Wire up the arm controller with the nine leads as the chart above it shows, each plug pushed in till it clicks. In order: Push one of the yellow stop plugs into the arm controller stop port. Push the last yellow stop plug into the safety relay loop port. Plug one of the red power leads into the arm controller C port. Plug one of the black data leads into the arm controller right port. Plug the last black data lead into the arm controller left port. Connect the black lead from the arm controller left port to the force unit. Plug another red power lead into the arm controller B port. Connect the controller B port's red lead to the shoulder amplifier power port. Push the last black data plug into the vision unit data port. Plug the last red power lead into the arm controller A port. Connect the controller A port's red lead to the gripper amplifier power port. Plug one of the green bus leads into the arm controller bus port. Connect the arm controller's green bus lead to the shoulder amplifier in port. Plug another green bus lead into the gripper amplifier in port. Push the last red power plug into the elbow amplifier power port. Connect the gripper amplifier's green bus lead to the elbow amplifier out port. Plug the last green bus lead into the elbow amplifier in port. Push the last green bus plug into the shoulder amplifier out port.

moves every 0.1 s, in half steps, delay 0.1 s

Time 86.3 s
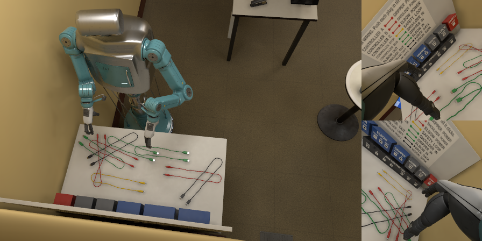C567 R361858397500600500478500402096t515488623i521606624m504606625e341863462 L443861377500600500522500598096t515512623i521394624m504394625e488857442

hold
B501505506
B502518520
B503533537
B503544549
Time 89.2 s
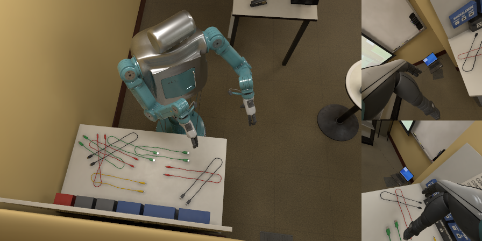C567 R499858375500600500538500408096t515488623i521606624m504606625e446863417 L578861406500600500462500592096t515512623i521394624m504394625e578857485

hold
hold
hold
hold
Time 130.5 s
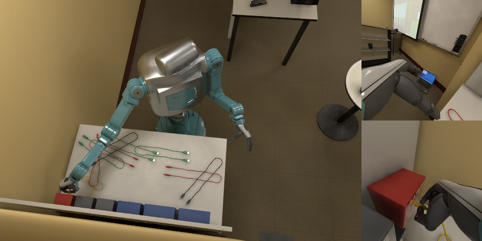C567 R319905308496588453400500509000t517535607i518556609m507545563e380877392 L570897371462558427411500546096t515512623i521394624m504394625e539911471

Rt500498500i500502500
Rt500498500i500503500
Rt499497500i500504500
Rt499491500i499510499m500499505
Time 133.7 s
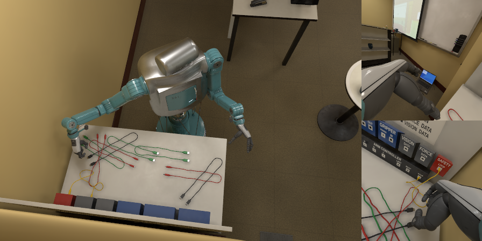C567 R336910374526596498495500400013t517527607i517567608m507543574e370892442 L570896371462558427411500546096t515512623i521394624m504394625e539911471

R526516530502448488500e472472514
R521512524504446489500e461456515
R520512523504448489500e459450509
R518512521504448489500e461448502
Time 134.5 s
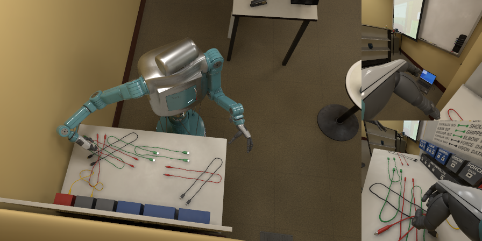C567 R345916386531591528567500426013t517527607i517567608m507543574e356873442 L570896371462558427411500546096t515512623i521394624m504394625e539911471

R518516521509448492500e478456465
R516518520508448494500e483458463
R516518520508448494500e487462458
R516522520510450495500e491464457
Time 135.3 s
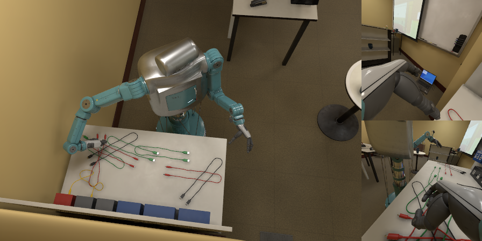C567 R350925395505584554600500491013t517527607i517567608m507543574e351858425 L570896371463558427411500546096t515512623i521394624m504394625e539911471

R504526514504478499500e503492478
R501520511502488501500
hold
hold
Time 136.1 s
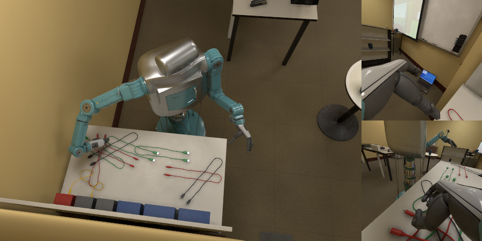C567 R350932400500583556600500501012t517527606i518565607m507543574e352859424 L570897371462558427411500546096t515512623i521394624m504394625e539911471

R501540534500508500500t500506498i501494498m500500498
R501540530500506500500t500499501i500502501m500500501
R501538523498504499500
R501532515
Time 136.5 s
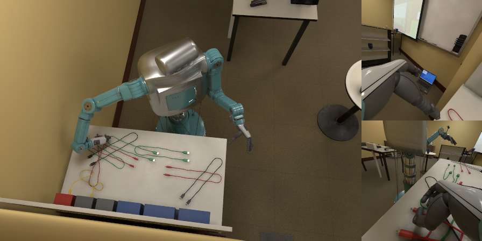C567 R351940407502583556600500496009t517530606i518564607m507543574e353864428 L570896371463558427411500546096t515512623i521394624m504394625e539911471

R502530507500502500500t500499501
R500524500
R500518500
R500510500
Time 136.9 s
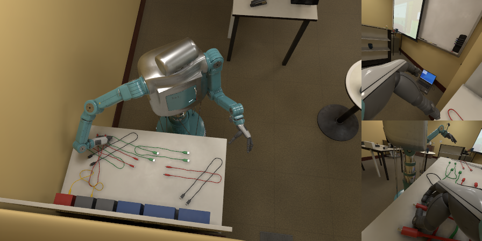C567 R351945408503583556600499495010t517529607i518565607m507543574e354868427 L570896371463558427411500546096t515512623i521394624m504394625e539911471

hold
Ri499501502
hold
Ri498501502
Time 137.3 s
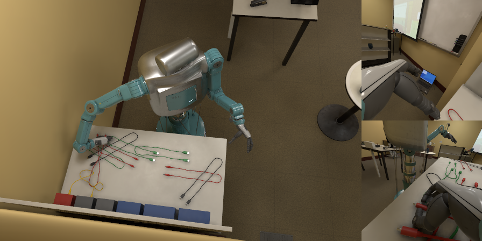C567 R351945408503583555600499496010t518529607i518564607m507543574e355868427 L570897371462558427411500546096t515512623i521394624m504394625e539911471

hold
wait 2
Ri499502502
hold
Re503510503
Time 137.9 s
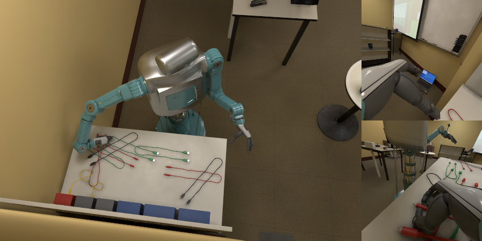C567 R351945408503583555600499496010t518529607i518564607m507543574e354868427 L570897371462558427411500546096t515512623i521394624m504394625e539911471

Ri498502503e506518508
Rt500505500i500496501
hold
Ri500495500
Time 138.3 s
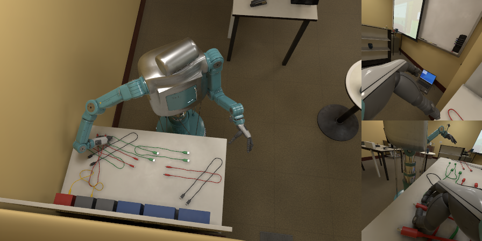C567 R351945408503583555600499496006t518532607i518563608m507543574e355870428 L570897371462558427411500546096t515512623i521394624m504394625e539911471

Ri500499500
Rt499500500
Rt500504497i501493497m500500499
Rt501512493i503486493m500500497
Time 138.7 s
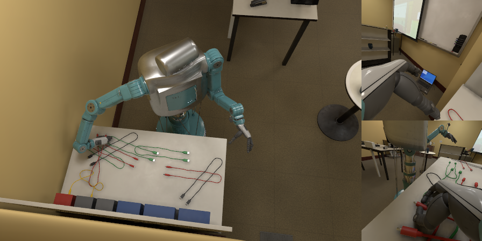C567 R351945407503583555600499496004t518533606i518561607m507543574e355870428 L570897371462558427411500546096t515512623i521394624m504394625e539911471

Rt502518490i504481489m500500497
Ri503484491m500500497
Rm500500497
Rt502517491m500500497
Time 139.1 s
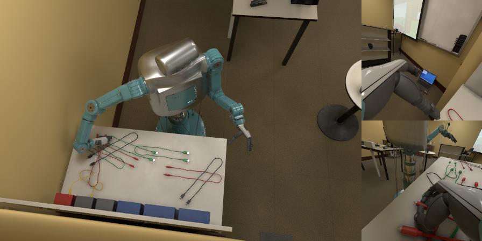C567 R351945407503583555600499495000t518536605i519558607m507543570e355870428 L570896371462558427411500546096t515512623i521394624m504394625e539911471

Rt502517490i503483490m500500497
R499504502m500500497
hold
Ri503482489m500500497
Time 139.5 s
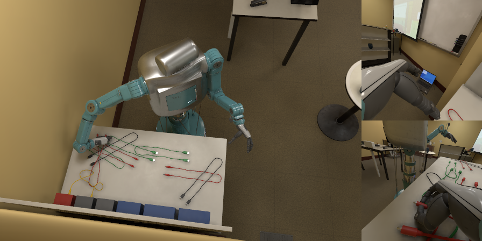C567 R351945407503583555600499495000t518537605i519558607m507544565e355870428 L570897371462558427411500546096t515512623i521394624m504394625e539911471

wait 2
Rt502518489m500501498
R499506502
hold
R501490503
R502464501
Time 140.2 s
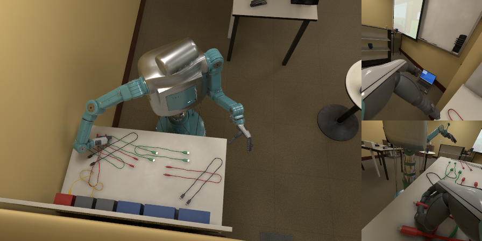C567 R351945407503583555600499495000t517537606i519558608m507545563e355869429 L570897371462558427411500546096t515512623i521394624m504394625e539911471

R517436493t503516490
R544418483t502512493i502486492m500501499
R568416468i502487492
R582428449t502514492i502485491
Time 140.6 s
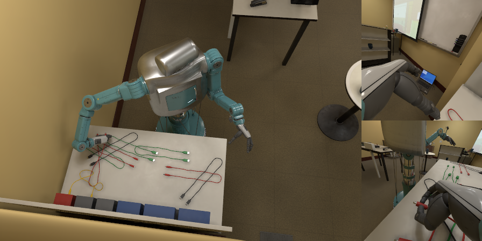C567 R357931405502583555600500496000t517537606i519557608m507545562e351861435 L570896371462558427411500546096t515512623i521394624m504394625e539911471

R589446435t503515490i503484489
R589460424t503517489i503482488
R584474420t503518488i503481487
R575486420e511476417
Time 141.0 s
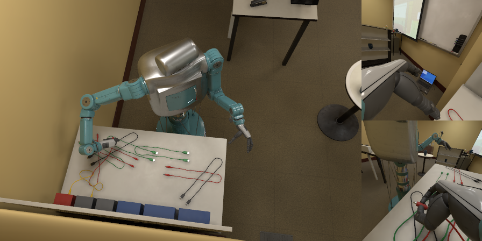C567 R375921391502583556600500496000t517537606i518557608m507546562e351859426 L570897371463558427411500546096t515512623i521394624m504394625e539911471

R566494421e516470415
R554498427498506499500
R544502432498514499500e523520455
R538506437498520499500e528552473
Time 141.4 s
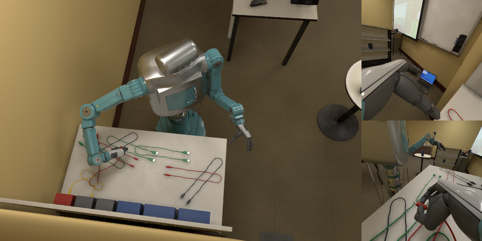C567 R389919375503583556600500494000t517537606i519557609m507546562e355857411 L570897371463558427411500546096t515512623i521394624m504394625e539911471

R534508444498532499500e517538493
R526508454498546499500
R520506458498554499500
R519508462497554501500
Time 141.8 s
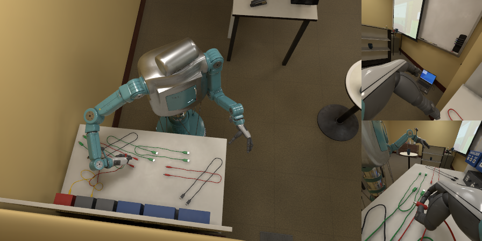C567 R396921364518583553595500467000t517537606i519557609m507546562e357862412 L570897371462558428411500546096t515512623i521394624m504394625e539911471

R519508462497554501500
R516510463497554501500
R516510465498554499500
R515510467498554499500
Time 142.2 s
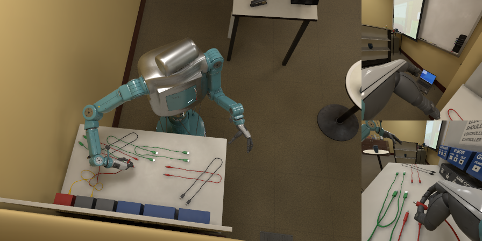C567 R401922356536584541574500433000t517537606i519557609m507546562e355863418 L570896371462558427411500546096t515512623i521394624m504394625e539911471

R515510467497554501500e490498530
R515510467497552501500
R515510467497552501500
R515510469499552502500
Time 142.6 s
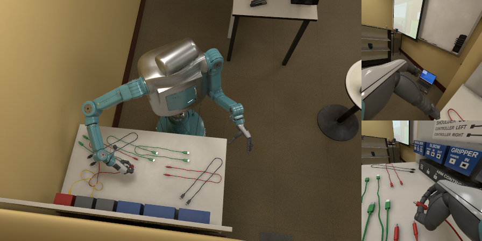C567 R405925348549584523543500410000t517537606i519557609m507546562e353862424 L570897371462558427411500546096t515512623i521394624m504394625e539911471

R514508471499548502500
R509508473499546502500e492436468
R510510478500538500500e496430456
R511506485498526499500e501456465
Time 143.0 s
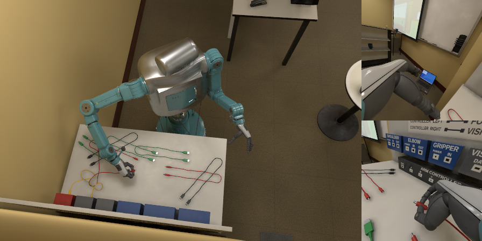C567 R407927341552585505509500400000t517537606i519557609m507546562e351850418 L570896371463558427411500546096t515512623i521394624m504394625e539911471

R509502491499520497500t502515491i503485489e500494494
R506500489499518497500t501511494i502488492m500500499e501528515
R504504489500520500500t501508496i502491494e503548524
R504504487499520502500m499500500e506554525
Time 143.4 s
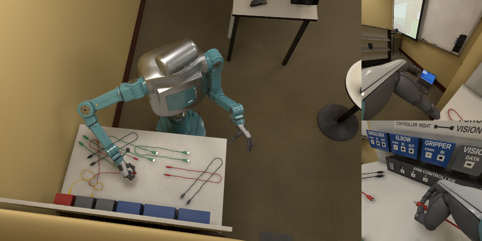C567 R409927339553585497495500400000t517537606i518557608m507546562e352854419 L570896371463558427411500546096t515512623i521394624m504394625e539911471

R506508483499530502500m500500501
R511510474500542500500
R515512469500550500500
R516512465499554502500t501511494i500489493
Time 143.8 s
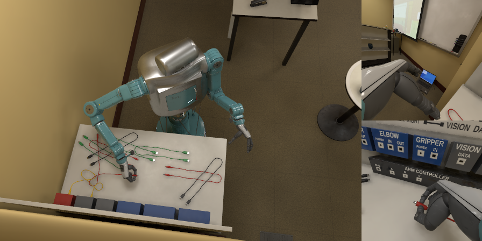C567 R411929334551585484470500405000t517536606i521557608m507546562e359876426 L570896371463558427411500546096t515512623i521394624m504394625e539911471

R516512465499554502500t502513493i501487492
R515512467499554502500t502515491i502485490e585586486
R513514466499554502500t503516490i504484489e586572476
R514514465499554502500t503518488i504482487e593562468
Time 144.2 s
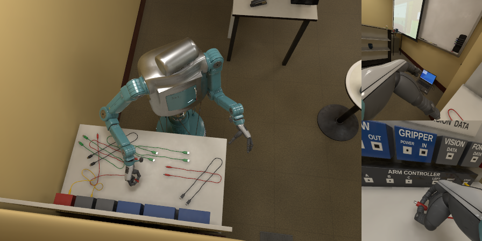C567 R414932326540585466435500424000t517537606i518557608m507546562e377895424 L570896371463558427411500546096t515512623i521394624m504394625e539911471

R514516465500554500500e596550460
R515516463500554500500
R513516462501554503500t502516490i503484489
R511516460501552503500t502518489i503483488
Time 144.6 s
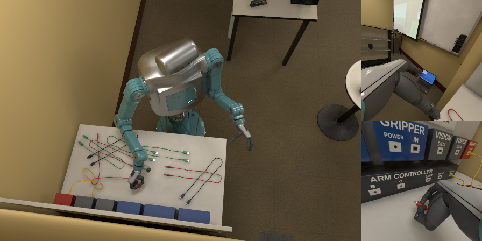C567 R416935317524585453411500455000t518537606i519557608m507546562e398904415 L570896371463558427411500546096t515512623i521394624m504394625e539911471

R510516457502552501500t502518488
R510518457502554501500i503482488
R508516458502550501500
R505512460499544502500
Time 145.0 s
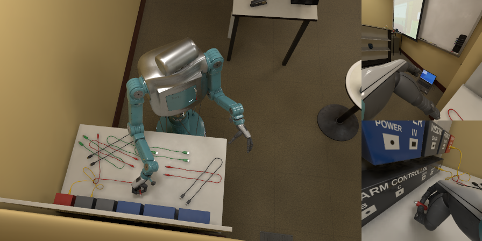C567 R418938308504586448400500493000t517537606i519556608m507546562e418901401 L570896371463558427411500546096t515512623i521394624m504394625e539911471

R500508462499530502500
R498504463500516500500
R496502475
R497500491
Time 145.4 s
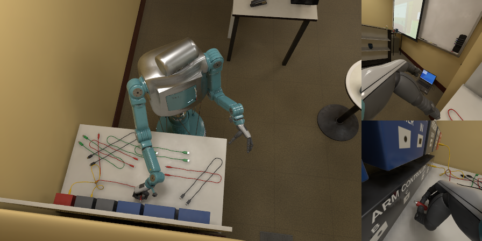C567 R418939300493585448401500512000t517537606i519556608m507546562e426894391 L570897371463558427411500546096t515512623i521394624m504394625e539911471

R499500497500500500500t502516490i503484490
Rt501512493i502488493m500500499
Rt501508495i501492495
hold
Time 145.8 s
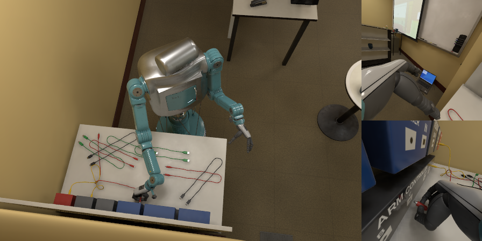C567 R418939299493586449401500512000t517537606i518557608m507546562e426894390 L570897371462558427411500546096t515512623i521394624m504394625e539911471

hold
Rm500500501
hold
hold
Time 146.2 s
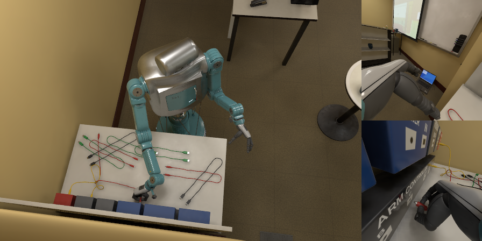C567 R418939299493586449401500512000t517536606i518557608m507546562e426894390 L570897371463558427411500546096t515512623i521394624m504394625e539911471

hold
hold
hold
hold
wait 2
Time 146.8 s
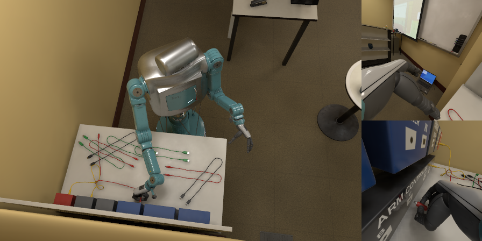C567 R418939299493586449401500512000t517536606i518556608m507546562e426894390 L570896371463558427411500546096t515512623i521394624m504394625e539911471

hold
hold
hold
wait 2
R501498496500502500500
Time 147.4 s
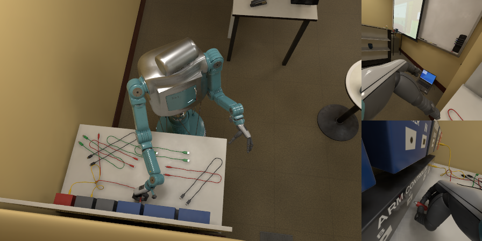C567 R418939299493586449401500512000t517536606i518556608m507546562e426894390 L570897371463558427411500546096t515512623i521394624m504394625e539911471

R501496492503502499500
R500496487
R496500486
R497498489
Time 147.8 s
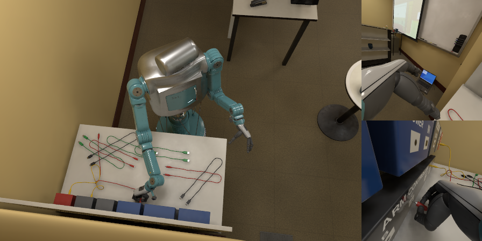C567 R418939297493586450401500513000t517536606i518556608m507546562e427891388 L570897371463558427411500546096t515512623i521394624m504394625e539911471

R498498493
R499496496
R499494496
Rt501511494i502490494
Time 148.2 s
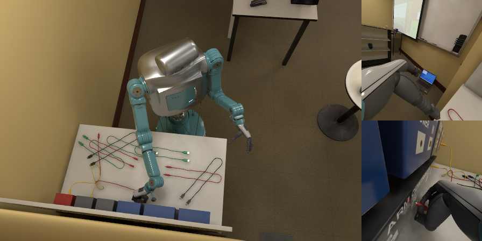C567 R417938296493586450401500513000t517536606i518557608m507546562e427890387 L570896371463558427411500546096t515512623i521394624m504394625e539911471

Rt502513493i503488493
Rt502514491i503486491
Rt503516490i504484490
R501498496t503519488i504482488
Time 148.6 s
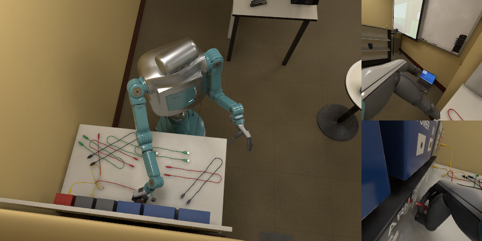C567 R417938296493586450401500513000t516536606i518557608m507546562e427890387 L570896371463558427411500546096t515512623i521394624m504394625e539911471

R500496494
R501494492i504481487
R499492489
R501492485
